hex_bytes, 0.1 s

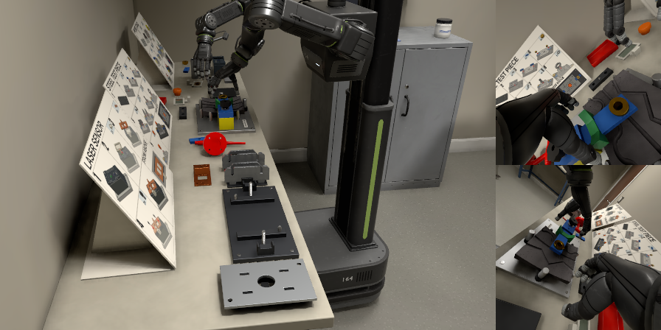R -160 522 1753, 1 100 -1, -11 0 -99, 48, tips 12 9 104, 18 70 105, 3 70 105, -10 71 102, -23 72 92. L -84 536 1572, 0 100 -5, 99 0 15, 81, tips 13 8 104, 18 -86 105, 4 -87 105, -11 -86 103, -23 -84 88. Base. Camera 644, 0 47 88, 100 0 0

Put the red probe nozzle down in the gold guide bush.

80080080080080080064D800800800800800800800800800800800800800800800800800800800800800000800800800800800800800800800800800800800800800800800800
